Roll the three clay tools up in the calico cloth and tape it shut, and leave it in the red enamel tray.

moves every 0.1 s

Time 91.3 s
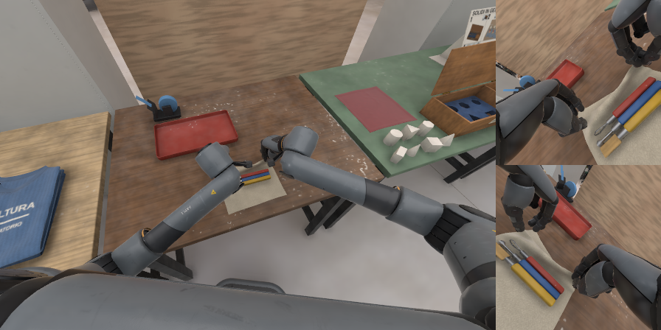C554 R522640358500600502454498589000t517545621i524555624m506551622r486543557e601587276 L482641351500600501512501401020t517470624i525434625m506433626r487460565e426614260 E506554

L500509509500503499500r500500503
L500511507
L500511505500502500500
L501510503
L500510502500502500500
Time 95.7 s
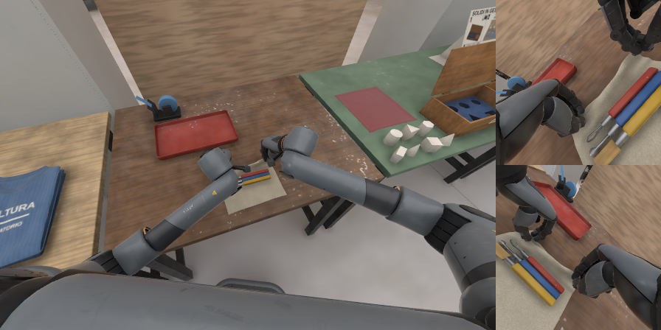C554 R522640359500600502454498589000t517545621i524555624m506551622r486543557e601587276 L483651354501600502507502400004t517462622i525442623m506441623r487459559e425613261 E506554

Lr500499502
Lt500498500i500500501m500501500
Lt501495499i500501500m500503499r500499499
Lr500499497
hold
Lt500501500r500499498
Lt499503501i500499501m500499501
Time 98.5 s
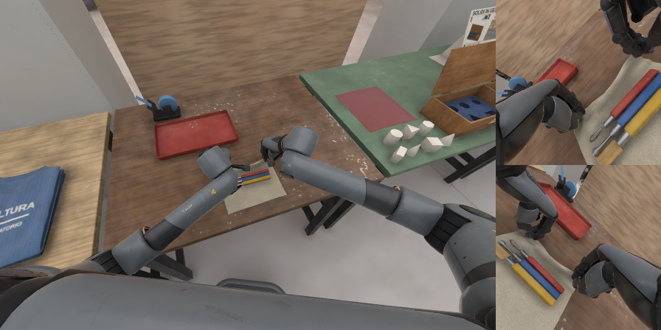C554 R522640358500600502454498589000t517545621i524555624m506551622r486543557e601587276 L482649354500600501507501400000t517452620i524445624m506451622r486457556e425613261 E506554

L500492497i499513495
L500493497m500507496
L500492497
L500492496t504482491i499514494
L501493495
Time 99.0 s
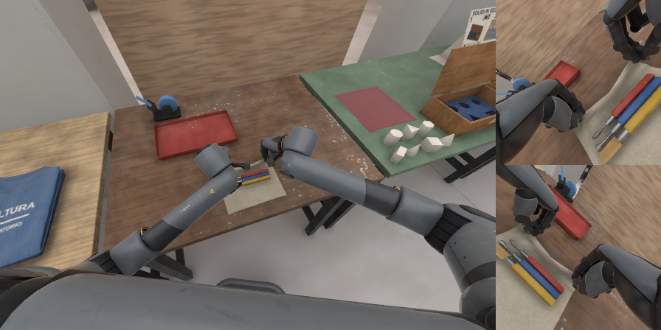C554 R522640358500600502454498589000t517545621i524555624m506551622r486543557e601587276 L482644352501600501507501400000t517452620i524445624m506450622r486457556e425613261 E506554

L501494494
L501494493
L501494493
L501494494
L501495495
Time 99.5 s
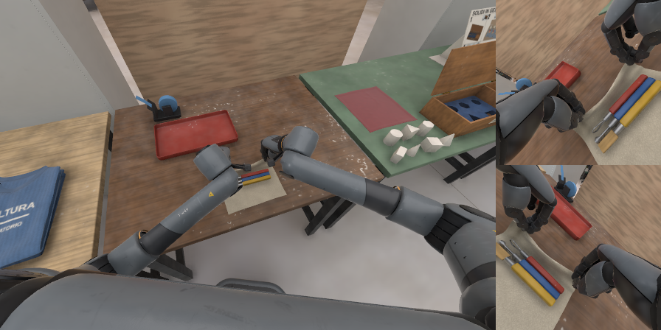C554 R522640358500600502454498589000t517545621i524555624m506551622r486543557e601587276 L483641349500600502507501400000t517452620i524445624m506450622r486457556e424614259 E506554

L502496495
L502497495
L501497495
hold
hold
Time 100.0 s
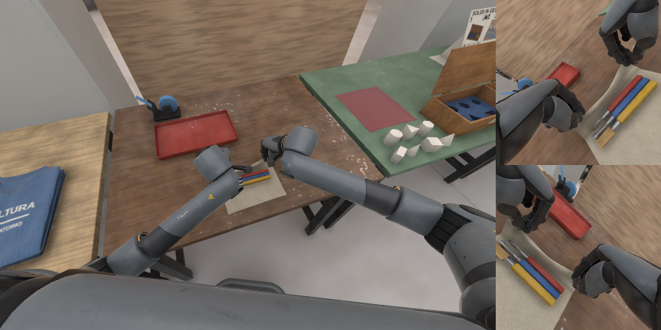C554 R522640358500600502454498589000t517545621i524555624m506551622r486543557e601587276 L484640347500600501507501400000t517452620i524445624m506450622r486457556e424614258 E506554

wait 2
R501500498 L501500498
R502500495 L501500495
R503500494 L501500493
R502500493 L501500493
R501501493 L501500493
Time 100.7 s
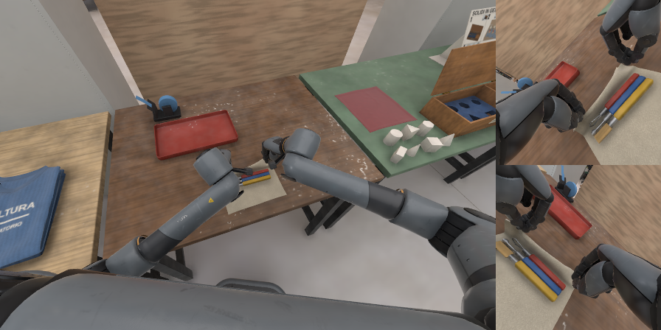C554 R523640356500600502454498589000t517545621i524555624m506551622r486543557e602587274 L484640344500600501507501400000t517451620i524445624m506450622r486457556e424614256 E506554

R501501492 L501501493
R502502492 L502502493
R502503493 L502502493
R502503493 L502502493e496499497
R501503493 L501503493
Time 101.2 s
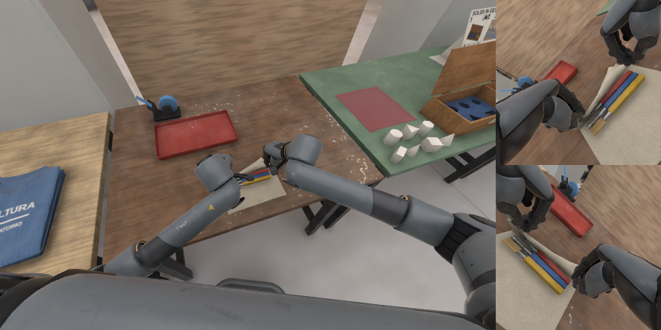C554 R523641352500600502454498589000t517545621i524555624m506551622r486543557e604588271 L485641340500600501507501400000t517451620i524445624m506450622r486457556e423614254 E506554

R501504493 L501504492
R502504493 L501504492
R503504494 L502504494
R502505494 L502504495
R501506495 L501505495
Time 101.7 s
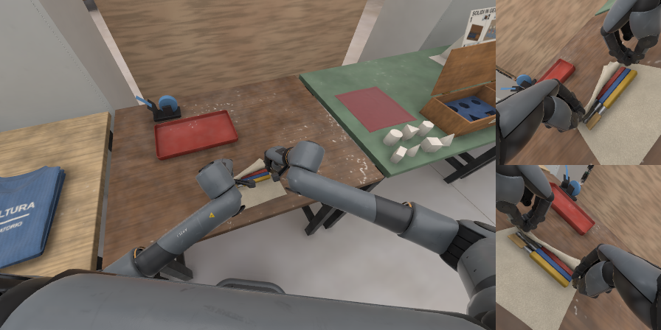C554 R524644349500600502454498589000t517545621i524555624m506551622r486543557e605589268 L486643337500600502507501400000t517451620i524445624m506450622r486457556e423614251 E506554

R501506495 L501505494
R501504496 L501505495
R501503496 L501504497
R501502498
hold
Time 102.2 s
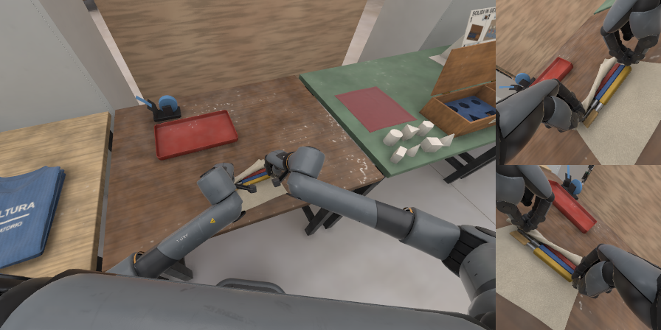C554 R525646347500600502454498589000t517545621i524555624m506551622r486543557e606590266 L486645335500600501507501400000t517451620i524445624m506450622r486457556e422615249 E506554

L500500500
hold
R500499500499500499500
R499494502497500498500t501500500i500499500m500503501r500499502
R497490505494499497500t500489502i501507501m500511502r500499505
R496488508493499496500t500482502i501509500m500515502r500497507
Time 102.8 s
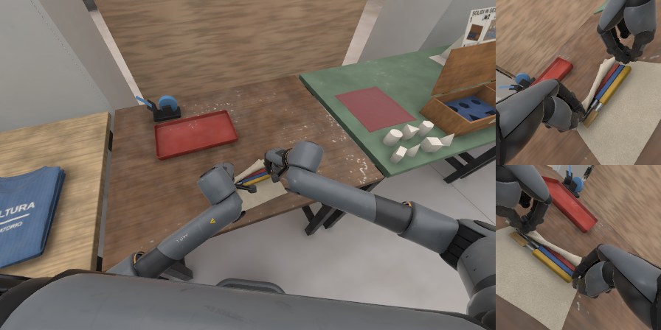C554 R524644348502600498454503589000t517543622i524556624m506554623r487542558e605588270 L486645335500600501507501400000t517451620i524445624m506450622r486457556e422615249 E506554

R495488510492499495500t499482501i501510500m500514501r500498507
R494489512491499495500t499489501i501508501r500499506
R495490514490498495500
R494492516490498494500i500503500
R494494518490499494500
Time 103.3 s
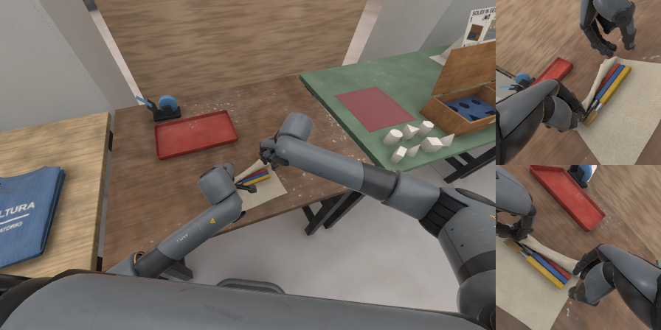C554 R522638354512597481453523585026t516526624i525567625m506568624r487540567e597582284 L486645335500600501507501400000t517451620i524445624m506450622r486457556e422615249 E506554

R493497519490499494500
R493498520490498494500
R493499519491498495500
R493500517491499495500
R493501516492499495500
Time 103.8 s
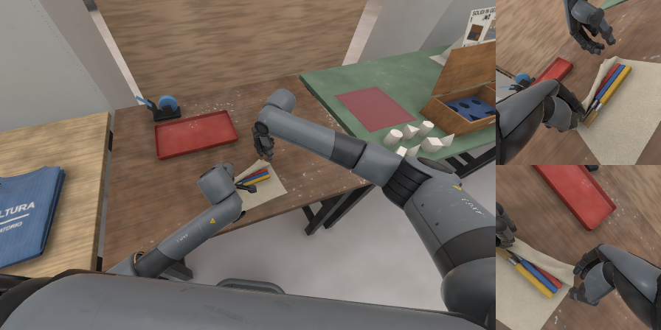C554 R519637363523590463454544577026t516526624i525568624m506568624r487540567e581576297 L486645335500600501507501400000t517451620i524445624m506450622r486457556e423615249 E506554

R494502515492499495500
R495503514493499495500
R495502513494499496500
R497501508497499498500
hold
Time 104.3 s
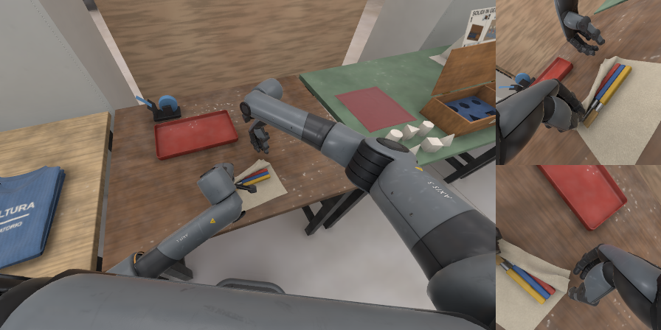C554 R517638369530583452456557570026t516526624i525568624m506568624r487540567e564571303 L486645335500600501507501400000t517451620i524445624m506450622r486457556e423615249 E506554

hold
hold
R500500497504498503500t500503499i500498500m500498500
R498501495508497506500t501504499i500499500m500499500e529507493
R498502492510496508500t501509498i500498499m500498499r500500498
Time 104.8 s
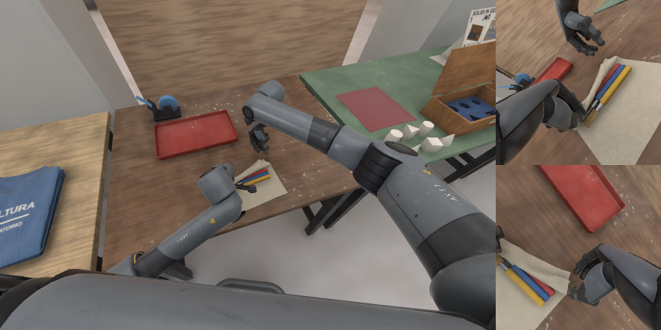C554 R516639369528587459452550572023t517528623i525567624m506567624r487540567e570573301 L486645335501600501507501400000t517451620i524445624m506450622r486457556e423615249 E506554

R499504491510495509500t500499500i500501500m500501500r500501500
R499505492511495510500t500503500i500498500m500498500r500500499
R499505492512495510500t501507498i500496499m500496499r500500497
R499506492513494510500t501513496i499493498m500493498r500500497
R499507493513494510500t500497501i500500501m500500501r500500501 L499500499
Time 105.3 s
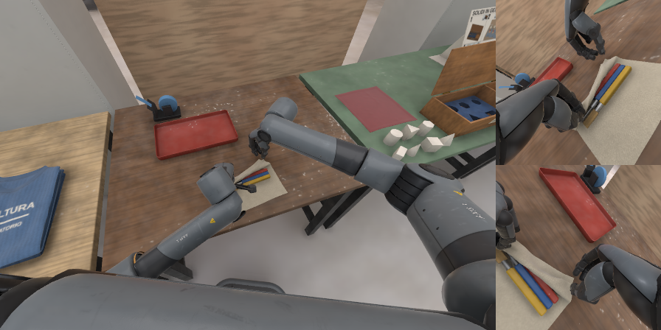C554 R515641365514597482438523575010t518537621i525563623m506563623r487540564e586580292 L486645335501600501507501400000t517451620i524445624m506450622r486457556e423615249 E506554

R499508494512494510500t499496501i500502501m500502501
R499508494512495510500t499490503i500503502m500503502r500500503
R501508495509497508500 L500500500
R502508497505498505500
R501508498503498502500
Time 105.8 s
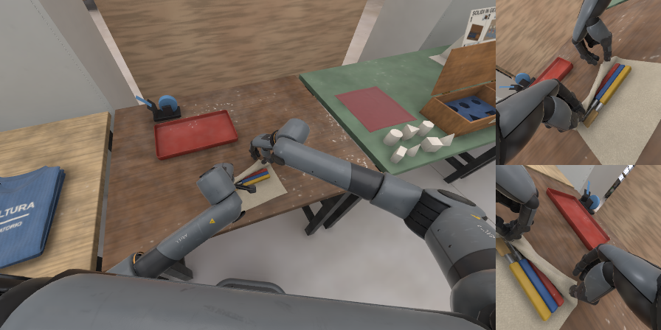C554 R514645364500600501430499572019t517529623i525565625m506565625r487540567e594586283 L486645335500600501507501400000t517451620i524445624m506450622r486457556e422615249 E506554

R500507499
R500507500
R500507500
R500506500
R500505500
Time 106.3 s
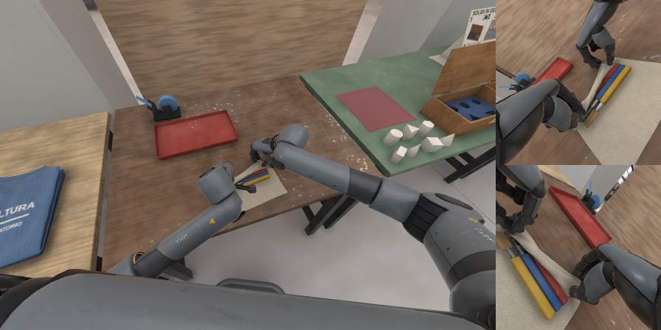C554 R514649363500600502430498571020t517529623i525565625m506565625r487540567e593588282 L486645335500600501507501400000t517451620i524445624m506450622r486457556e422615249 E506554

R500505500
R500504500
R500502500
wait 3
Rt500502500i500498500m500499500
Rt501507499i500495499m500496499r500500499
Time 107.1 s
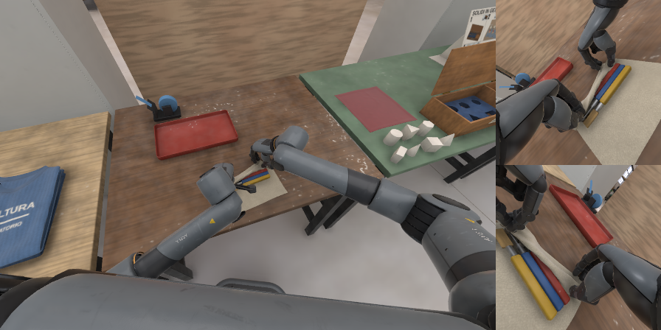C554 R514651364500600502430498571019t517529623i525565625m506565625r487540567e593588282 L486645335500600501507501400000t517451620i524445624m506450622r486457556e422615249 E506554

Rt501512497i499493498m500494498r500500497
R500501500t501512497i499494498m500494498
Rt500506498m500497499r500500497
Rt500500501i500499500r500500497
Rt500496502i500501501m500501501
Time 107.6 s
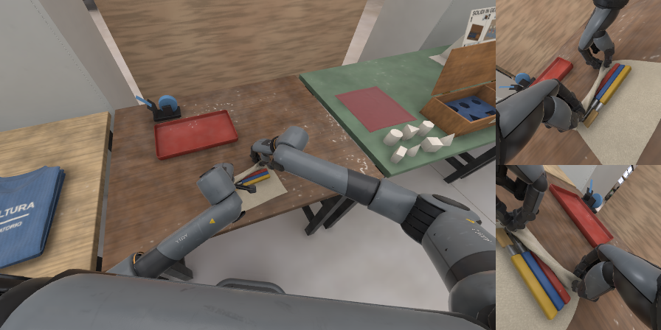C554 R514651363500600502430498571002t517540622i525558623m506559623r487541562e593588282 L486645335500600501507501400000t517451620i524445624m506450622r486457556e422615249 E506554

Rt500496502r500500497
Rr500501498
Rr500501500
Rt499498500r500500502
hold
Rt499497501r500499503
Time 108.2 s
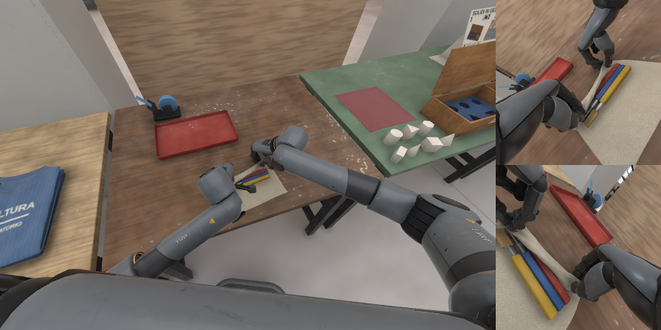C554 R514651363500600502430498571007t517536623i525559624m506560624r487541562e593588282 L486645335500600501507501400000t517451620i524445624m506450622r486457556e422615249 E506554

Rt500497501i500501501m500500501r500499504
Rr500500504
Rt500497501r500500503
hold
Rt500497501
Rt500501499i500497499m500499499
Rt500506498i500495498m500496498r500500499
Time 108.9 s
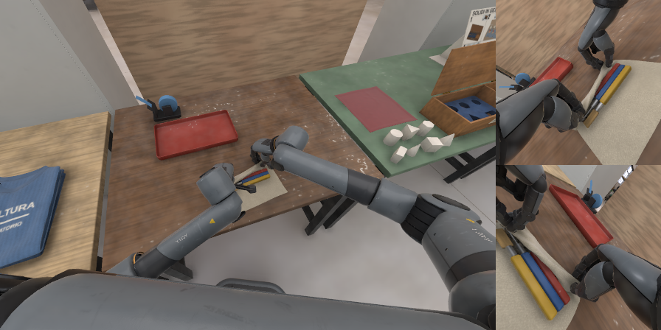C554 R514651363500600502430498571008t517535623i525559625m506559624r487540567e593588282 L486645335500600501507501400000t517451620i524445624m506450622r486457556e422615249 E506554

Rt501511497i499493498m500494498r500500497
Rt501513496i499494498m500494498
Ri500495498r500500497
Rr500500497
Rt501505499i500496499m500499500r500500497
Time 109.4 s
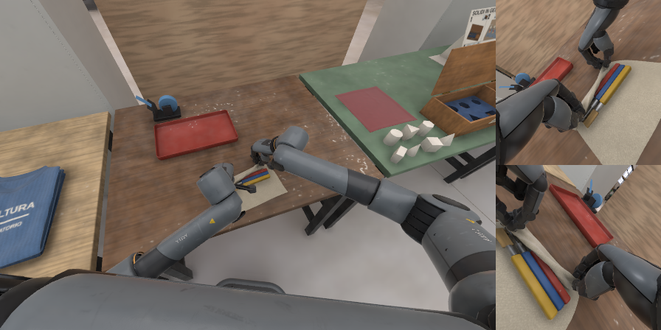C554 R514651363500600502430498571000t517542621i524555623m506554623r487540562e593588282 L486645335500600501507501400000t517451620i524445624m506450622r486457556e422615249 E506554

Rt501503499i500497499r500500497
Rm500500501r500500497
Rt500501500i500497500
Rt500502500r500501498
Rt501511496i499493498m500496498r500502499
Rt503521491i499488495m500490495
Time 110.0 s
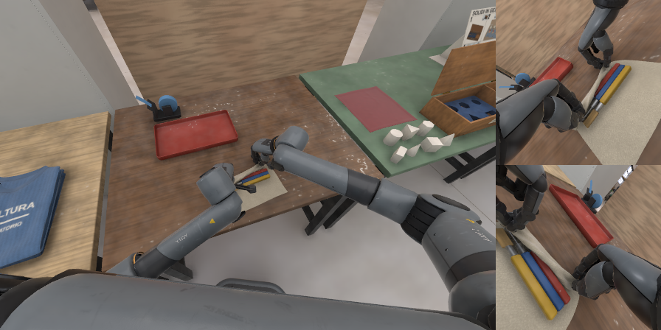C554 R514651363500600502430498571000t517542622i524555624m506554623r487542558e593588282 L486645335500600501507501400000t517451620i524445624m506450622r486457556e422615249 E506554

Rt503523489i499486494m500490494r500501499
hold
Rm500491495
Rr500501499
hold
Rt504522489
Rm500490495
R501498500500501500500
R501497500500502500500
R501495499500503500500
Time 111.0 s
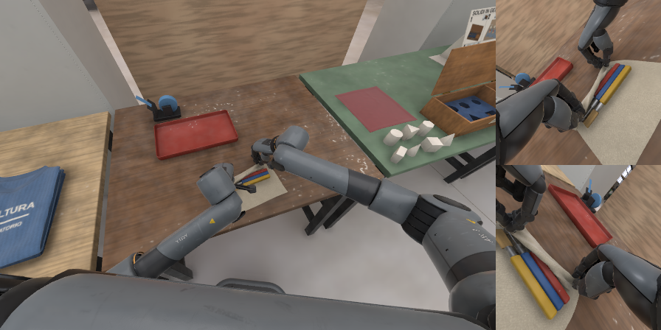C554 R515650363500600502431498572000t517543622i524554624m506553623r486543557e593588281 L486645335500600501507501400000t517451620i524445624m506450622r486457556e422615249 E506554

R501494499
R501493499500502500500
R501493499500503500500
R502493499500503500500
R503493498500503500500
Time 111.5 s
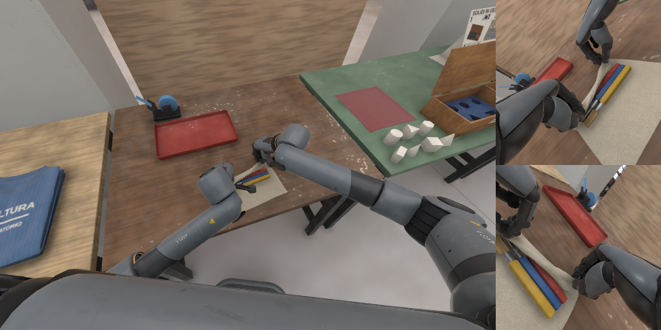C554 R515647363500600502434498575000t517543622i524554624m506553623r486543557e594588280 L486645335500600501507501400000t517451620i524445624m506450622r486457556e422615249 E506554

R504492497500503500500
R504492497500503500500
R504493496500503500500
R505494496499503500500
R505495495500503500500
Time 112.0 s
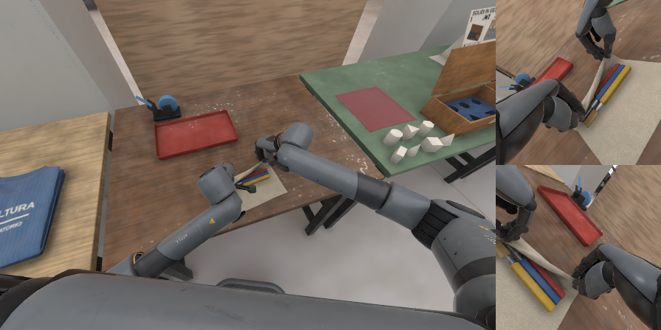C554 R518643361500600502439499579000t517543622i524554624m506553623r486543557e597588278 L486645335500600501507501400000t517451620i524445624m506450622r486457556e422615249 E506554

R505496494500503500500
R505497494500503500500
R504497495500503500500
R503499493500502500500e506498496 L500500500
R504501492500502500500
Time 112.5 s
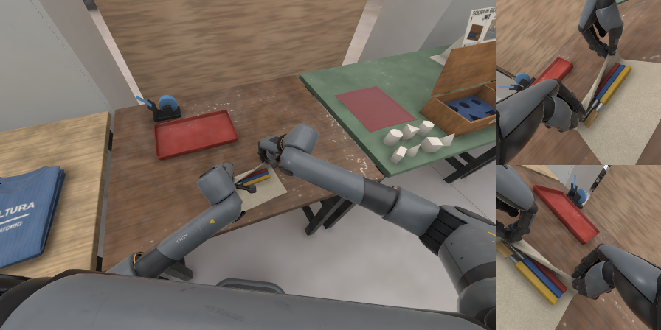C554 R520641358500600502443498582000t517543622i524555624m506552623r486543557e600588275 L486645335500600501507501400000t517451620i524445624m506450622r486457556e422615249 E506554

R504501493500502500500
R503501494499503500500
R503501495
R502501495500502500500
R501501497
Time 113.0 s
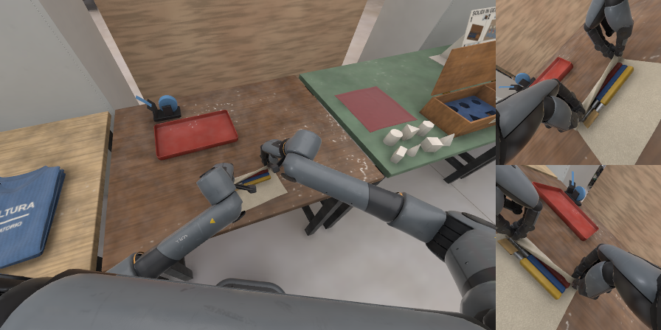C554 R522642354500600501447499585000t517543622i524555624m506552623r486543557e602589272 L486645335500600501507501400000t517451620i524445624m506450622r486457556e422615249 E506554

hold
hold
R501500498
R501501496500501500500
R501502495
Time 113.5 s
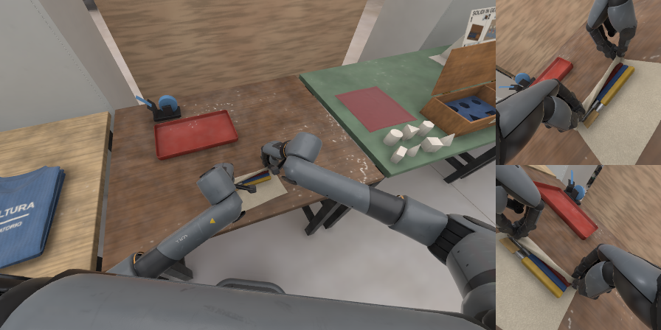C554 R522642353500600502448498585000t517543622i524555624m506552623r486543557e602590271 L486645335500600501507501400000t517451620i524445624m506450622r486457556e422615249 E506554

R501503495500501500500
R501503495
R501503496500501500500
R501503496
R502504496500501500500
